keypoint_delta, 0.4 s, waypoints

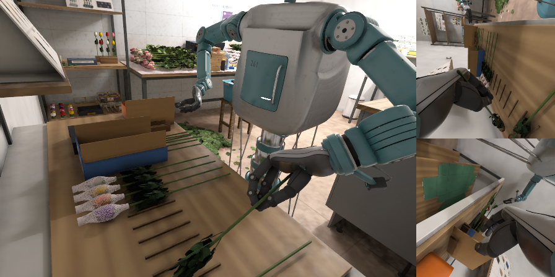R -100 330 988, -81 26 -52, 56 6 -83, 28, tips 15 26 124, 21 68 126, 4 68 126. L 115 273 314, -56 74 -37, 55 0 -83, 0, tips 13 -45 122, 21 -50 125, 4 -51 124. Base. Camera 1219, 3 43 90, 100 -7 0

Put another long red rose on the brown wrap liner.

R500500500498500504503500497t500500500i500500500m500500500 L486487570476471486476471486t503496499i500506498m499500500
